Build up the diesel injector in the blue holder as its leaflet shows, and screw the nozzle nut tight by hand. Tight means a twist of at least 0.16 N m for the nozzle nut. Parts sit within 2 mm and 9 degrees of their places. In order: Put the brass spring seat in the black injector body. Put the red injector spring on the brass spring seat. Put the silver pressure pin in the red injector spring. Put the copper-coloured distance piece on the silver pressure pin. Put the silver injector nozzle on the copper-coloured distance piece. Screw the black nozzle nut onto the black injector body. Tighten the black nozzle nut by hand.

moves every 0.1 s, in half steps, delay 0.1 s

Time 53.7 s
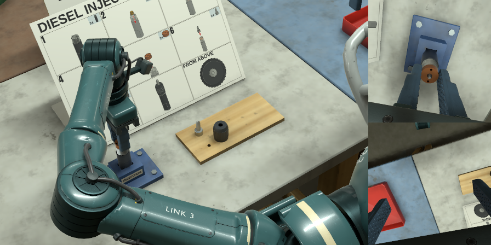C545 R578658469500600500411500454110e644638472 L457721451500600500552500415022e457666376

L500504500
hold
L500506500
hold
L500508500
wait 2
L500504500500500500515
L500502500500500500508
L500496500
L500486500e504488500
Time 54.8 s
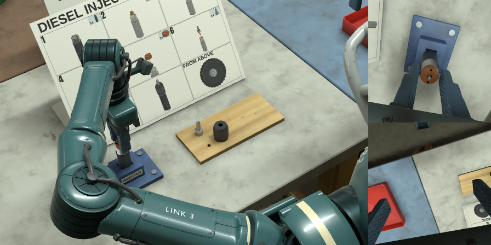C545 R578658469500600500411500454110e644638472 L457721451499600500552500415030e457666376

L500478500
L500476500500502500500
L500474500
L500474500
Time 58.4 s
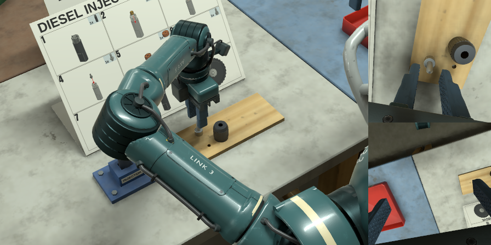C545 R578658469500600500411500454110e644638472 L495734476500600500552500414027e470663407

L500524500
L500524500
L500524500
L500522500
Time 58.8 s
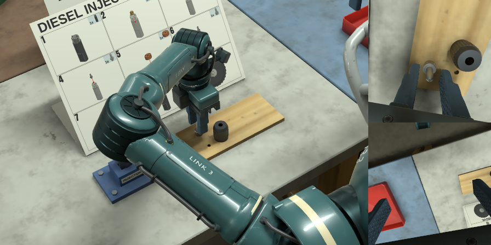C545 R578658469500600500411500454110e644638472 L495739476500600500552500414027e470665408

L500516500
L500510500
L500508500
hold
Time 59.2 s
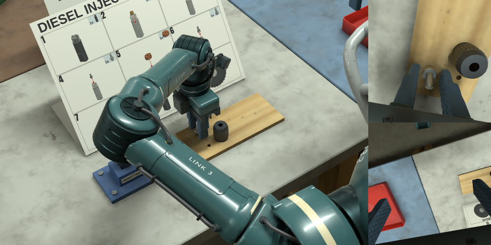C545 R578658469500600500411500454110e644638472 L495743476500600500552500414027e469667408

hold
L500500500500500500496
hold
L500500500500500500496
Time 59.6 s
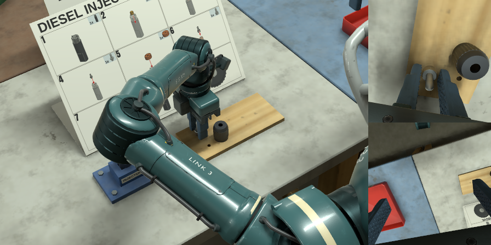C545 R578658469500600500411500454110e644638472 L495743476500600500552500414023e469667409

hold
L500500500500500500496
hold
L500500500500500500496
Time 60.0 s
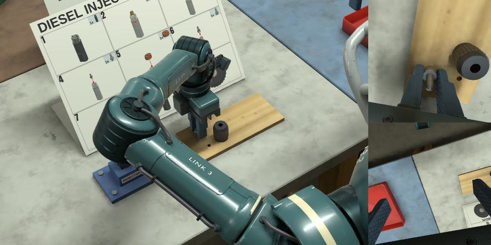C545 R578658469500600500411500454110e644638472 L495743476500600500552500414017e469667409

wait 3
L500490500
L500478500
L500464500
L500454500
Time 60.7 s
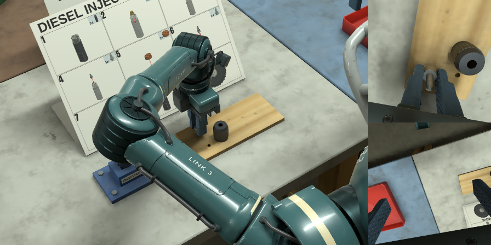C545 R578658469500600500411500454110e644638472 L495740476500600500552500414017e469666408

L502442500
L500430500e512466490
L492430494
L479436487
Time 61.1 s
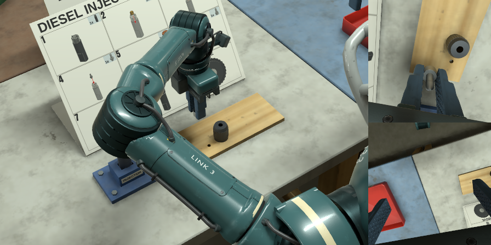C545 R578658469500600500411500454110e644638472 L494726476500600500552500414017e471661406

L461448476
L449462466
L442472460
L440478458
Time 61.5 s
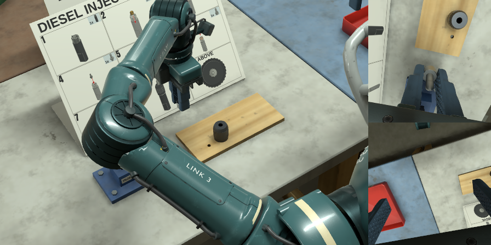C545 R578658469500600500411500454110e644638472 L485716470500600500552500414017e468657398

L440482458
L438482458e482500455
L438480460
L440480460
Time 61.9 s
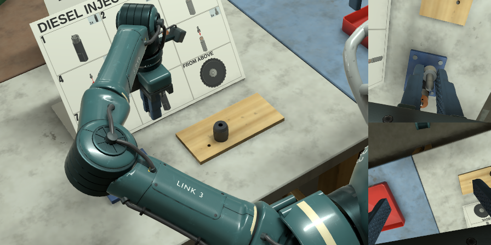C545 R578658469500600500411500454110e644638472 L472711460500600500552500414017e463658387

L440484460
L442490462
L459510472
L475526483
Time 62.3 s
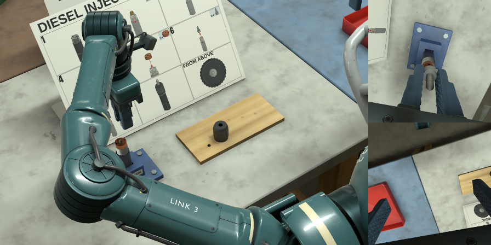C545 R578658469500600500411500454110e644638472 L459709452501600500552500414017e460661378

L490530492
L498524498
L500516502
L500510500
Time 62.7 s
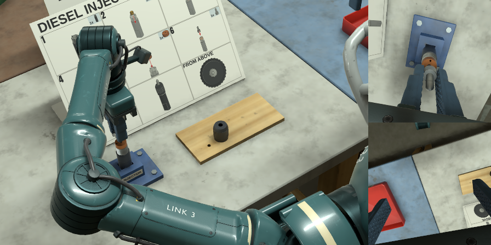C545 R578658469500600500411500454110e644638472 L457715451500600500552500414017e458664376

L500506500
L500506500
hold
hold
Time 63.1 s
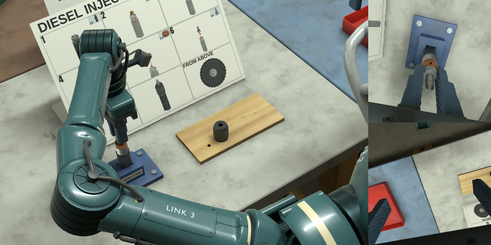C545 R578658469500600500411500454110e644638472 L457716451500600500552500414017e458664376

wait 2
L498502500
hold
L500502500
L500502500
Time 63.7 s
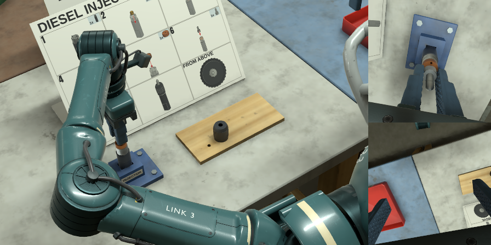C545 R578658469500600500411500454110e644638472 L457716451500600500552500414017e458665376

L500504500
L500504500
L500504500e504492500
L500504500e502496500
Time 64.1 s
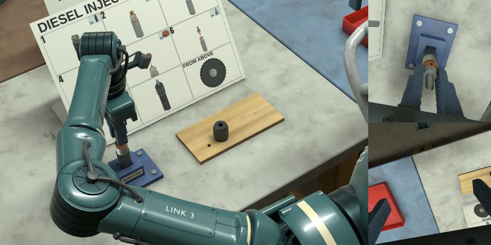C545 R578658469500600500411500454110e644638472 L457717451500600500552500414017e458664376

L500504500
L500504498
L500504498
L500502500
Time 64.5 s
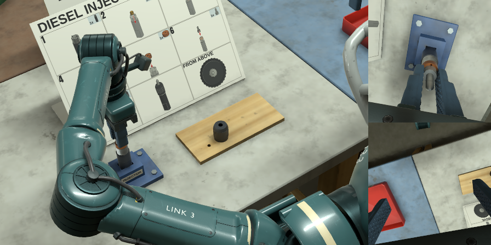C545 R578658469500600500411500454110e644638472 L457718450500600500552500414017e458665375

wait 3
L500502500
hold
hold
L500504500
hold
hold
L500502500500500500514
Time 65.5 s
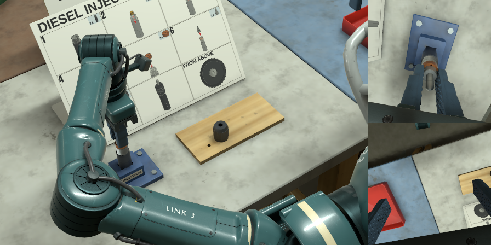C545 R578658469500600500411500454110e644638472 L457718450500600500552500414017e458665375

L500500500500500500527
L500494500
L500488500
L500480500
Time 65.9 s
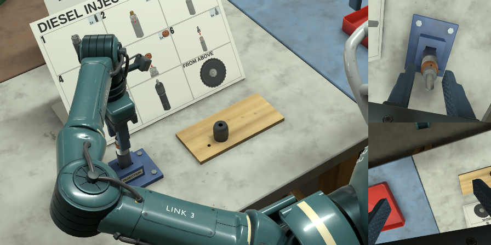C545 R578658469500600500411500454110e644638472 L457718450500600500552500414040e458665375

L500474500
L500466500
L500460500
L500464502
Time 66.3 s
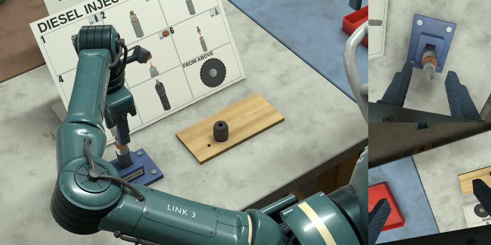C545 R578658469500600500411500454110e644638472 L457712450500600500552500414044e458663375

L498470502
L498478500
L500486500
hold
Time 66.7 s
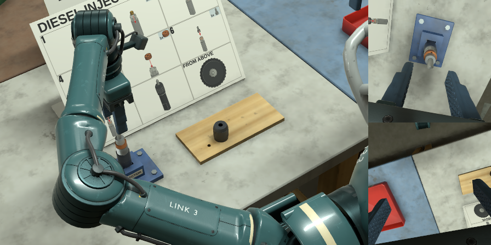C545 R578658469500600500411500454110e644638472 L457706451500600500552500414044e459661376

L500498500
hold
L500500500
hold
L506502504500496500500
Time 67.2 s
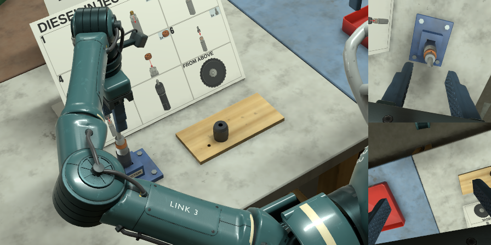C545 R578658469500600500411500454110e644638472 L457705451500600500552500414044e460660376

L512502506500490500500e506490504
L518504507500484500500
L526506509500478500500
L533506513500472500500
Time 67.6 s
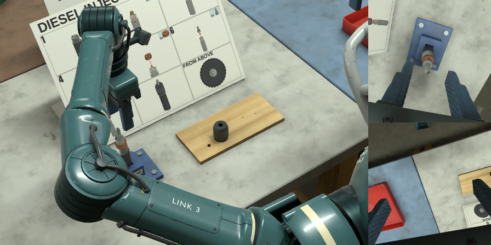C545 R578658469500600500411500454110e644638472 L460705452500600500559500420044e460659377

L537508517500468500500
L539508517500466500500
L539506517500464500500
L541506516500464500500
